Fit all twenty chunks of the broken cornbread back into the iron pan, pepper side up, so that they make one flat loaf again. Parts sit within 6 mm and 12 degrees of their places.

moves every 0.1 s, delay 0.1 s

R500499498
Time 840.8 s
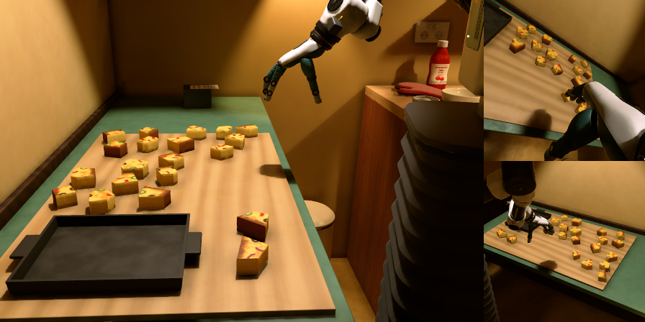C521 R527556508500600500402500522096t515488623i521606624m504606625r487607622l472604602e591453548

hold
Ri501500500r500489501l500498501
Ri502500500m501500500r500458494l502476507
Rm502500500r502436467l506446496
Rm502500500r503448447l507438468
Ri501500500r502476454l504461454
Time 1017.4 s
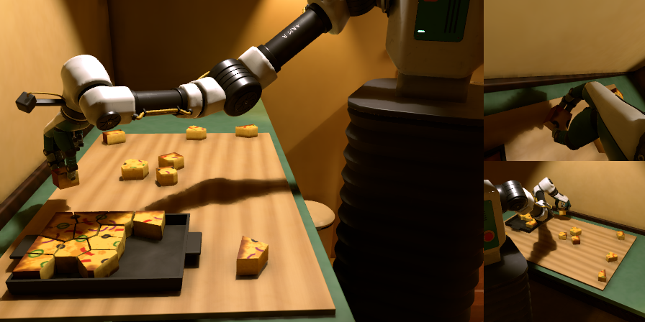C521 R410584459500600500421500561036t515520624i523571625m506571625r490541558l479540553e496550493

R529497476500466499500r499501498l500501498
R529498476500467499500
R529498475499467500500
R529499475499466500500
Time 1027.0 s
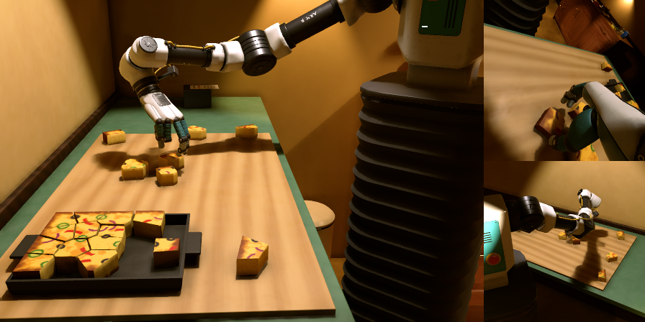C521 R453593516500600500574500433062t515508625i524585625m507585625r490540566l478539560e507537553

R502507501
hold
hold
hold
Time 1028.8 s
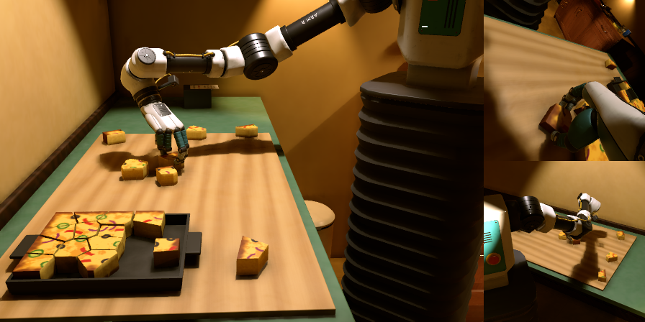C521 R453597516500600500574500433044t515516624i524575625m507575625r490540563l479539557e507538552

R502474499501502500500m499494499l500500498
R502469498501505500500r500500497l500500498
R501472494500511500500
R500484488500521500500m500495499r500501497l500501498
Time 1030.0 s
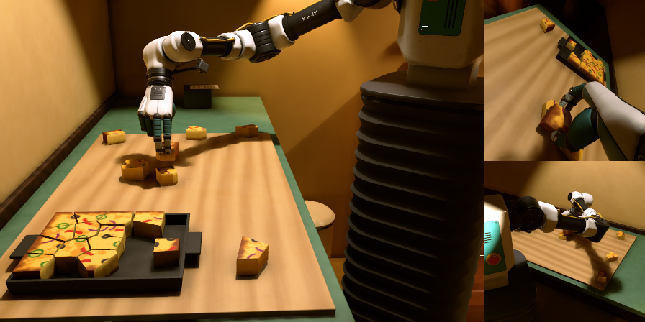C521 R452584499501600501489501401044t515515624i524574625m506575625r490542556l478542551e512532576

R499499479500534501500
R500499479500534501500
R500498479500533501500
R499498478500533501500
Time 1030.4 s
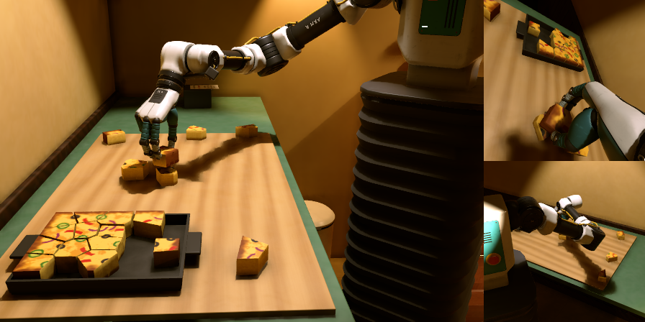C521 R452584491501600500449501414044t515515624i524574625m506575625r490542556l478542551e517542571

R499499478501533501500
R499500479501533501500
R499499479501534500500
R500499479501534500500
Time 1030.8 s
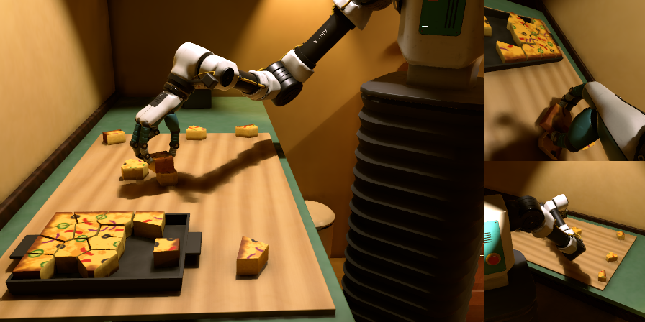C521 R451584483500600500415500448044t515515624i524574625m506575625r490542556l478542551e525558551

R500499479501534500500
R501499479501533501500
R501498482501528501500
R501498487501520500500
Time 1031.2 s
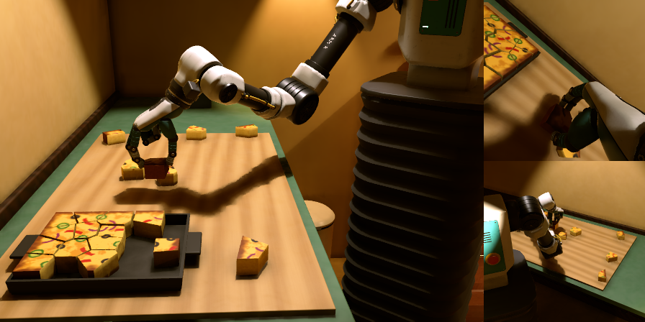C521 R450584473500600499400500500044t515515624i524574625m506575625r490542556l478542551e533562521

R501498493501512500500
R502499498501505500500
R502498500
hold
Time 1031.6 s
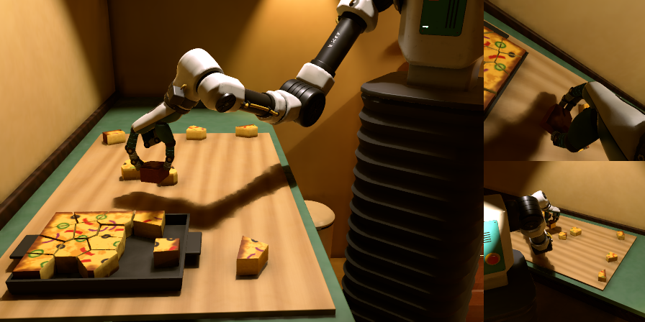C521 R450584470500600500401500515044t515515624i524574625m506575625r490542556l478542551e533561516

hold
B502500504
B507501516
B514502533
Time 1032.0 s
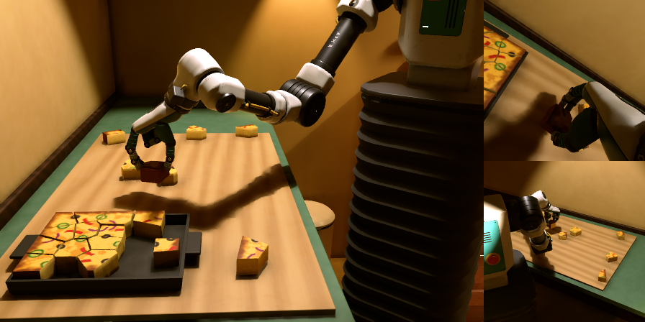C521 R450584468500600500401500514044t515515624i524574625m506575625r490542556l478542551e533561513

Rt501509500i499495500r500501500 B521502548
B526503559
B528504565
B529504567
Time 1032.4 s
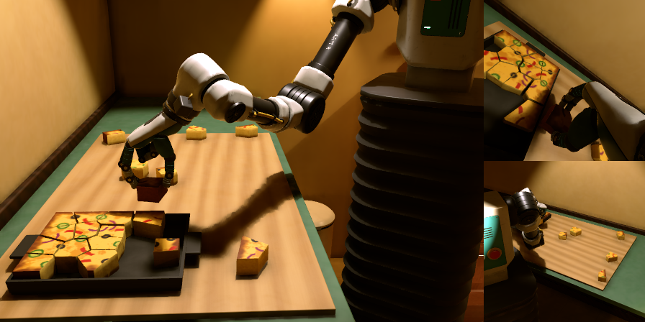C521 R455584436500600500400500499044t515515625i524573626m506574625r490543556l478542551e530561490

B527503562
B522503553
B516502538
B509501521
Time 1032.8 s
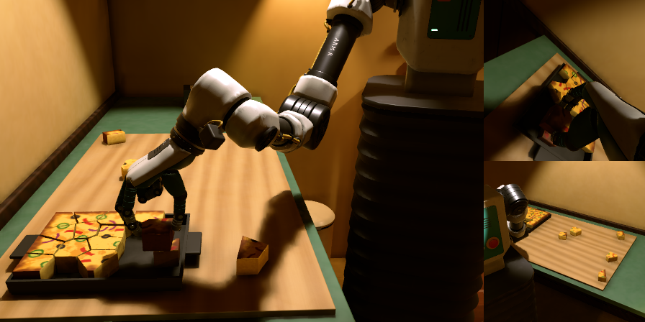C521 R466585399500600501402500482044t515515625i524573626m506574625r490543556l478542551e530561469

hold
hold
hold
hold
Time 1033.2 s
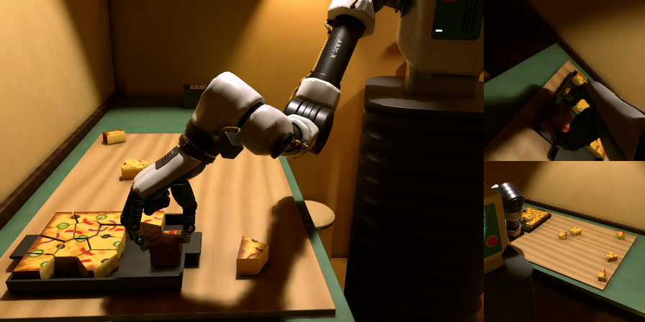C521 R468584396500600500402500479044t515515625i524573626m506574625r490543556l478542551e530561467

hold
hold
hold
hold
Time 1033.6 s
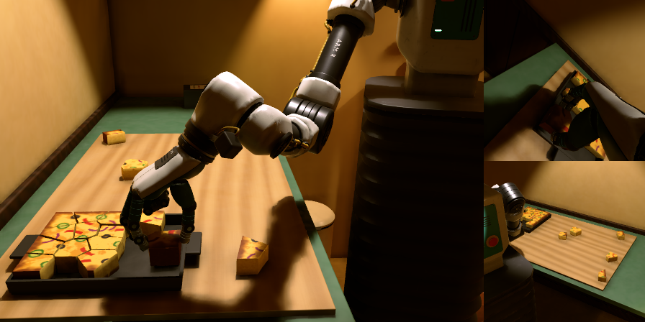C521 R468584395500600501402500480044t515515625i524573626m506574625r490543556l478542551e530561467

hold
R500499503
R499501505499500500500
R498501506
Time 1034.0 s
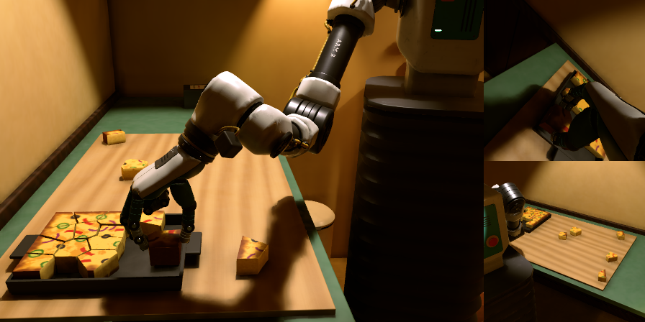C521 R468584395500600500402500480044t515515625i524573626m506574625r490543556l478542551e530561467

R498501506499501501500
R499500504
R500501503
R501503502499500500500
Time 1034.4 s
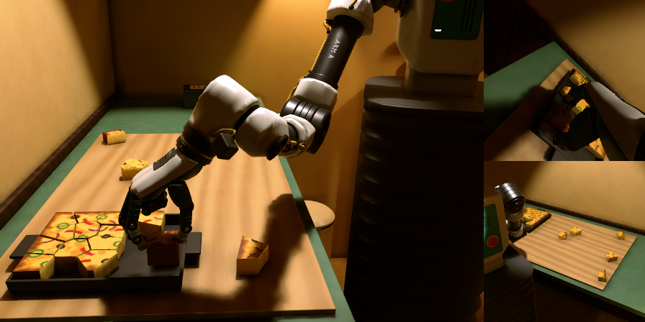C521 R467586397500600499402499480044t515515625i524573626m506574625r490543556l478542551e529562470

R501505501
R501506501
R501506502
R501506502
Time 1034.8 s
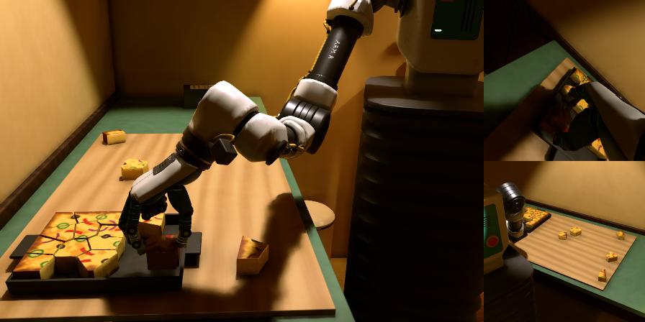C521 R466588398500600498402499480044t515515625i524573626m506574625r490543556l478542551e529563471

R501506501
R502507501
R502507501
R502506500
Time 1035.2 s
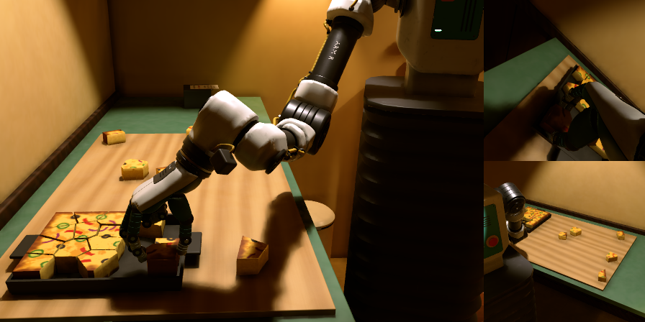C521 R467593398500600498402499480044t515515625i524573626m506574625r490543556l478542551e530564472

R501504500
R501502501
R501501501
hold
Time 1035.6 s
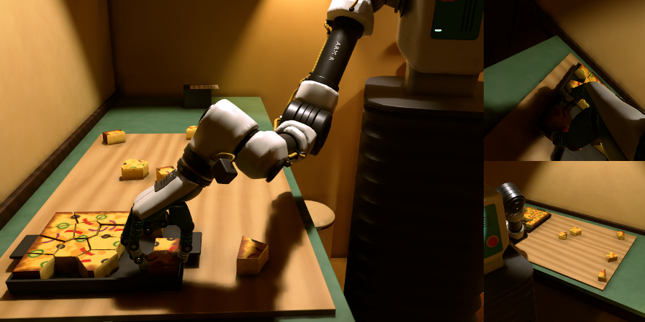C521 R467595398500600498402499480044t515515625i524573626m506574625r490543556l478542551e531564473

hold
Rt500507499i499497499m500497499
Rt500502500i500499500m500499500
Rt500499500i500501500m500501500
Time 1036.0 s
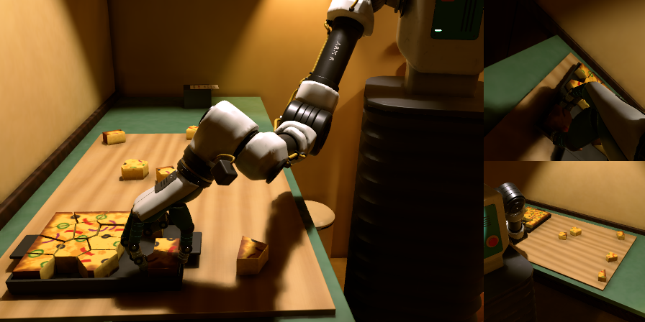C521 R467595398500600498402499480045t515515625i523574626m506575625r490543556l478542551e531564472

Rt500497500i500503500m500503500
Rt500495500i500505500m500505500
Rt500495500i500508500m500506500r500498504l500498504
Rt500499500i500505500m500504500r500499503l500499503
